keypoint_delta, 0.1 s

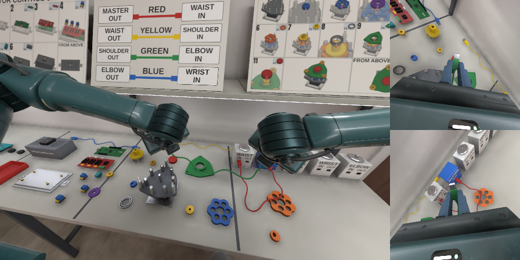R 228 268 287, 43 71 55, 65 17 -74, 14. L -99 265 343, -25 71 65, 84 -17 51, 14. Base. Camera 437, 0 53 85, 100 0 0

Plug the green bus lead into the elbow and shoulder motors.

R500500500509502490491498510 L500500500488502493512498507 B500498500
